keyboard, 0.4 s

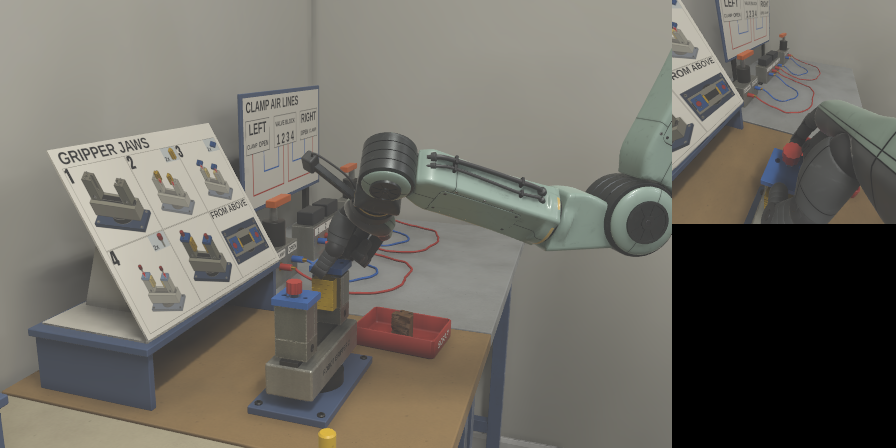R -12 329 1012, -46 87 17, 35 0 94, 27, tips 22 25 129, 22 87 130, 8 55 76, -13 51 67. Base. Camera 498, 0 25 97, 100 -1 0

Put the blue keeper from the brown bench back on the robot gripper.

> f5 x15 index 0 1 0
